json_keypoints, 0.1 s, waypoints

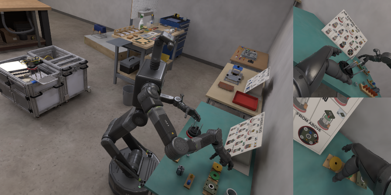R 548 -258 884, 0 0 -100, 95 -33 0, 96, tips 15 -12 123, 24 106 124, 6 107 125, -10 40 67, -21 39 60. L 362 111 903, 19 -98 -9, -98 -19 0, 96, tips 15 12 123, 21 -106 124, 4 -106 125, -13 -107 122, -28 -104 102. Base. Camera 105 -1127 1840, -9 82 -56, 97 21 14
{"right": {"points": [547.9, -257.1, 1004.0, 492.9, -238.7, 884.0, 602.6, -276.5, 884.0], "thumb": [14.7, -11.9, 123.0], "index": [23.9, 105.8, 124.0], "middle": [5.7, 106.5, 124.9], "ring": [-10.0, 39.6, 66.6], "little": [-21.5, 39.3, 59.6]}, "left": {"points": [338.9, 228.4, 914.0, 304.9, 100.0, 903.2, 418.8, 122.2, 903.6], "thumb": [15.1, 12.0, 123.1], "index": [21.1, -105.7, 124.2], "middle": [4.0, -106.2, 125.3], "ring": [-12.5, -106.9, 121.5], "little": [-28.1, -104.4, 102.2]}, "base": [0.0, 0.0, 0.000]}

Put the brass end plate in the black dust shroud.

{"right": {"points": [547.7, -257.2, 1003.8, 492.8, -238.8, 883.8, 602.4, -276.5, 883.8], "thumb": [15.6, -11.4, 123.5], "index": [22.8, 105.4, 124.0], "middle": [5.6, 105.9, 124.9], "ring": [-10.1, 39.7, 66.7], "little": [-21.3, 39.0, 60.6]}, "left": {"points": [338.6, 228.5, 913.9, 304.7, 100.0, 903.3, 418.5, 122.3, 903.6]}, "base": [0.1, 0.0, 0.000]}
